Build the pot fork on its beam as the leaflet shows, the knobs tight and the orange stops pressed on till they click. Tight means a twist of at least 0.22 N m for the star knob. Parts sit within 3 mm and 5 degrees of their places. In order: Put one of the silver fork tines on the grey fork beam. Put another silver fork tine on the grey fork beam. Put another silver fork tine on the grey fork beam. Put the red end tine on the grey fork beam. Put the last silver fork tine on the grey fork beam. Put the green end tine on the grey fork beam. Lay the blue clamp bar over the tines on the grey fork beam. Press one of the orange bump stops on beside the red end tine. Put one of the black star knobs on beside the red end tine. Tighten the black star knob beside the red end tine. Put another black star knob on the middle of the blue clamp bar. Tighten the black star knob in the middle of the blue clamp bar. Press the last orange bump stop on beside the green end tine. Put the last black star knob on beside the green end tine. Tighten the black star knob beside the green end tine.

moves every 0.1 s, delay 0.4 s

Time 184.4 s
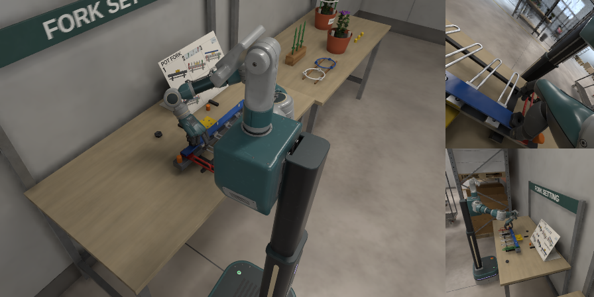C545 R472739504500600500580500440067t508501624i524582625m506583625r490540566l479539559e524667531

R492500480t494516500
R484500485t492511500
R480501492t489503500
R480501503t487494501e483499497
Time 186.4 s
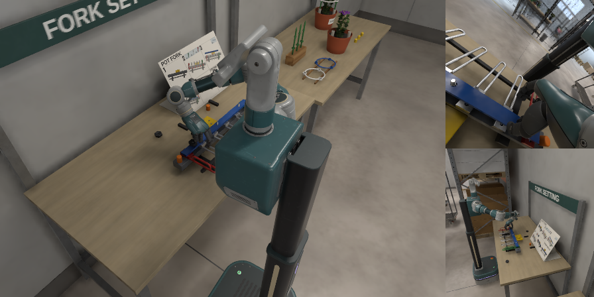C545 R473739509500600500579499439057t517510624i524582625m506583625r490540566l479539559e527668531

hold
hold
hold
R500499498500492500500
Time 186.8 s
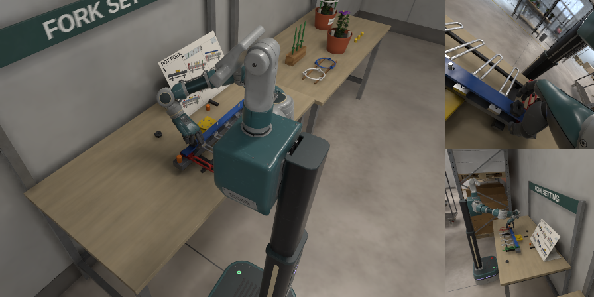C545 R465739506501600500580499439057t515511624i524582625m506583625r490540566l479539559e518668530

R500499498500484500500
R500500497500476500500
R500500498500472500500
R500500498500475500500
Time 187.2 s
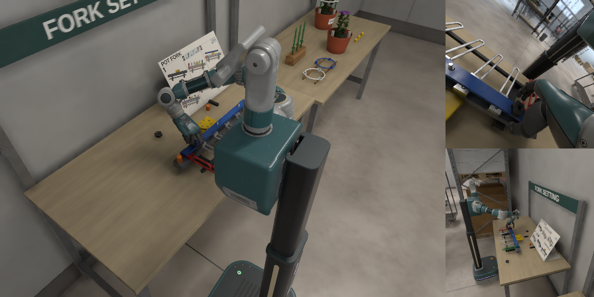C545 R465739506500600500580500440057t515511624i524582625m506583625r490540566l479539559e519668530

R501499498501482500500t500503500i500497500m500497500
R501499498501490500500t500505500i500495500m500495500
Rt500505500i500495500m500495500
R500500499t500505500i500495500m500495500
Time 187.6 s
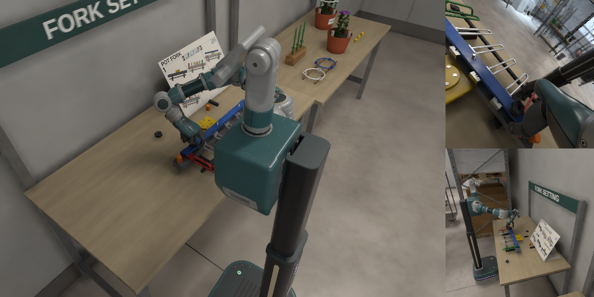C545 R465739506500600499596500472057t515511624i524582625m506583625r490540566l479539559e514668529

Rt500504500i500495500m500495500e499497500
Rt500504500i500495500m500495500
Rt500504500i500495500m500495500
Rt500504500i500495500m500495500
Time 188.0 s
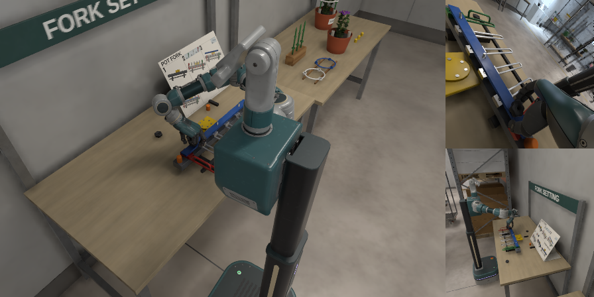C545 R465739506500600500599500484048t515515624i524578625m506578626r490540566l479539559e513668528

Rt500504500i500495500m500495500
Rt500504500i500495500m500495500
Rt500504500i500501500m500499500
Rt500504500i500501500
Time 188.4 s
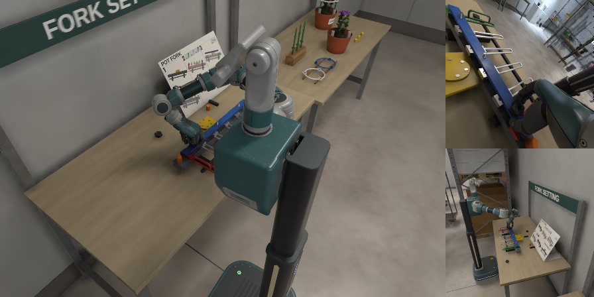C545 R465740506500600500599500484037t515520624i524571625m506572626r490540566l479539559e512667528

Rt500501500i500498500m500498499
Rt501516496i499489498m500489496r500500499l500500499
R500499499500502500500t503532488i498480494m499481492r500500497l501500497
R500499499500509500500t505542480i497476491m499476489
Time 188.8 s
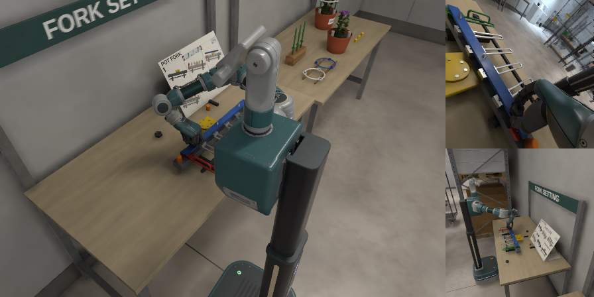C545 R465740506500600500599500484030t515524624i524570626m506570626r490540566l479539559e512667528

R500499499500518500500r500500497
R500499498500525501500t506542480i497476491m499476489r500500497l501500498
R500499498500529501500m498475489l500500498
R500499498500530500500r500500497l500500498e515500504
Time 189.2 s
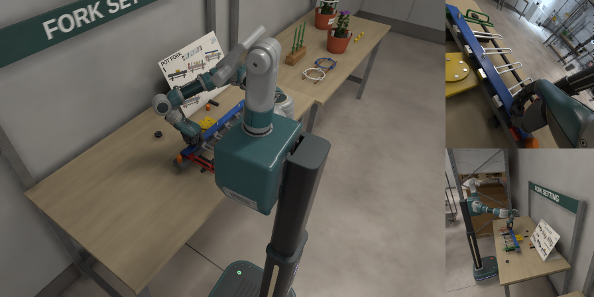C545 R465740506500600500598500481026t515527624i524567626m506568625r490540564l479539558e512667528

R500499498500531500500t510541480m500478490r500500497l500500498
R501499498500531500500
R501499498500531500500t512541480i493477491m503481491r500501498l500501498
R501499498500531500500
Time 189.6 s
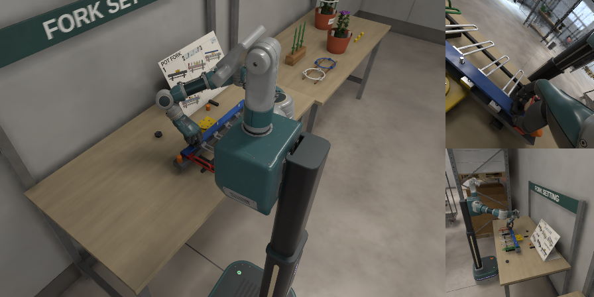C545 R465740506500600500585500447022t511528624i527566625m504564625r490540561l479539555e517668529

R501499498500531501500t514541479e524499503
R501499499500531501500r499501499l500501499
R501499499500531500500t517542478
R501499499500531500500
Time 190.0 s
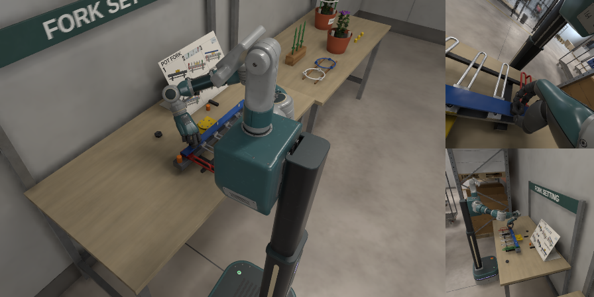C545 R465740506501600500553500415021t509528623i526565625m506564625r491540558l479540553e524669531

R501499499500531501500t519542478m497480490r500502499l500501499
R501499499500527501500e523494501
R500499499500521500500t521542478i495478491m498479490
R500499498501513500500
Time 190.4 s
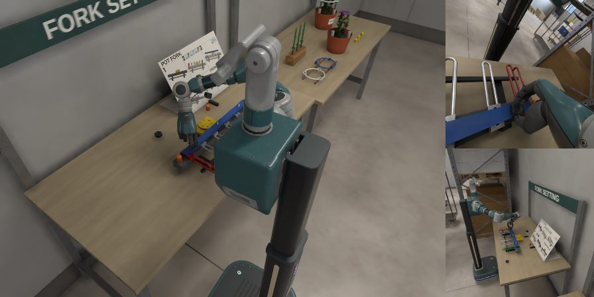C545 R465740506501600500512500401021t507528623i525564625m508565625r490541557l478541552e534669532

Rt524542478
hold
hold
Ri495477490m497479489
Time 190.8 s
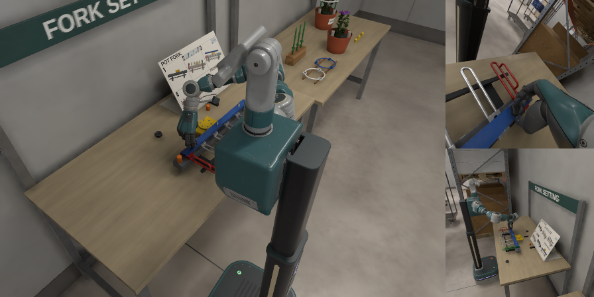C545 R465740506501600499478499402020t505529623i525564625m507565625r490543556l478542551e543667532

hold
hold
R502499498
Ri493476490m498479490
hold
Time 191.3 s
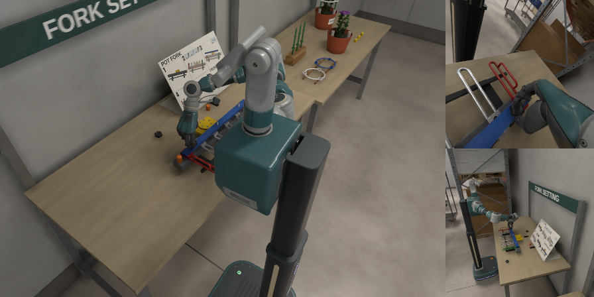C545 R465740506500600500476500403020t505529623i526563625m507565625r490543556l478542551e544667532

hold
Rt518534487i496482493m502486494
Rt508512497i499493498m502495498
Rt500499500i501500500m501501500
Ri501501500m500501500
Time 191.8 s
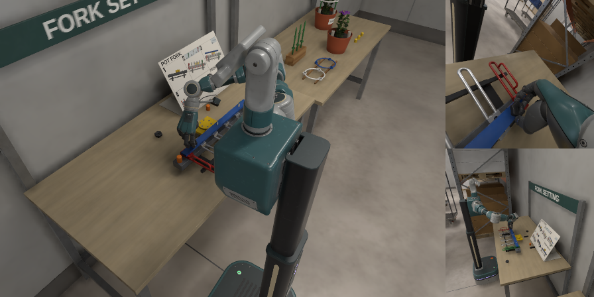C545 R466740506500600500477500403020t505528623i524564625m503563624r490543556l478542551e545667532

Rt501499500i500502500m500502500
Rt502499500i500503500m500502500
R500499499t504494500i500506500m500506500r500499501l500499501
Rt508489501i499512500m501512500r500499502
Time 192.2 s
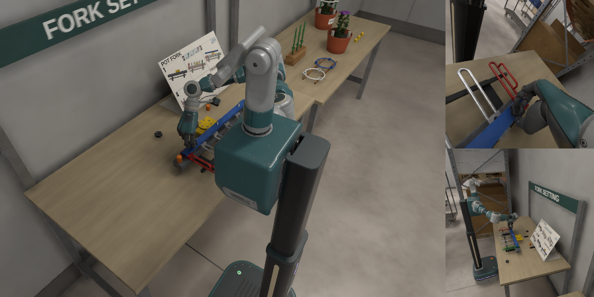C545 R466740505500600500476500403023t504526623i525564625m504565625r490543556l478542551e545667532

Rt510485501i499513500m502514500r500498506l501498505
Rt507491501i499508500m502509500r500499504l501499503
Rt503497500l501499506
Rt501501500i499501500m501500500r500498503
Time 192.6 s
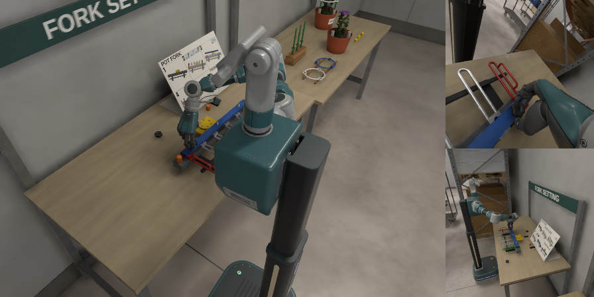C545 R466740506500600500475500403032t506523623i525570625m504569625r490542556l478541551e545667532

Rr500498503l500499504
Rr500499503l500500502
Rl500500501
Rr500501501
